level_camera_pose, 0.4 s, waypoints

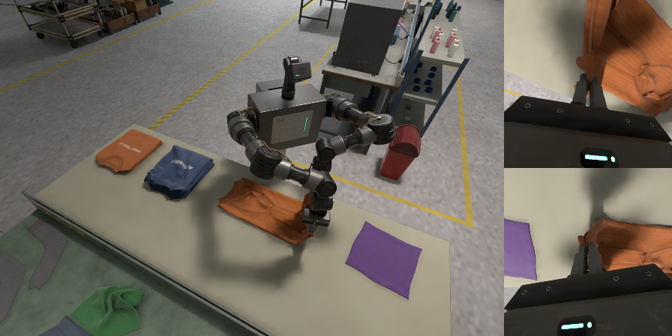R 280 1031 623, -1 100 0, -99 -1 17, 5. L 316 1030 810, -2 100 -6, -98 -1 17, 8. Base. Camera 2016, 1 72 70, 100 -2 0
R570758406499600500401499517005 L579758453498600494402499517008 B500500500

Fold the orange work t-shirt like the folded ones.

R569757406500600500401500517000 L578757453499600493402500517007 B438506390
